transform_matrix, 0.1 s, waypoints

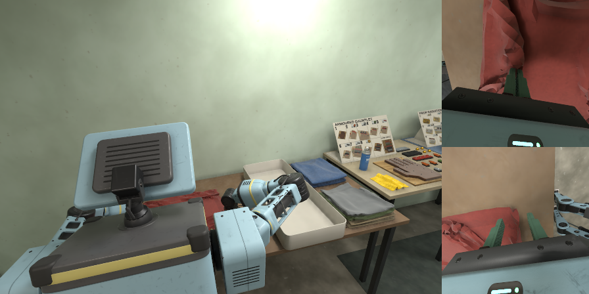R 413 -302 78, 0 0 -100, -100 0 0, 49. L 556 178 42, -29 0 -96, 96 0 -29, 3. Base. Camera -398 -167 906, 91 -13 -40, -18 -98 -9
right matrix: -0.001 -1.000 0.004 0.413 -1.000 0.001 -0.002 -0.302 0.002 -0.004 -1.000 0.078; gripper: 0.049
left matrix: -0.004 0.956 -0.292 0.556 1.000 0.003 -0.004 0.178 -0.003 -0.292 -0.956 0.042; gripper: 0.003
base: 0.000 0.000 0.000

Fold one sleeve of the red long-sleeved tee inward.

right matrix: 0.002 -1.000 -0.005 0.413 -1.000 -0.002 -0.003 -0.302 0.003 0.005 -1.000 0.078; gripper: 0.046
left matrix: -0.004 0.960 -0.278 0.556 1.000 0.003 -0.002 0.178 -0.001 -0.278 -0.960 0.043; gripper: 0.002
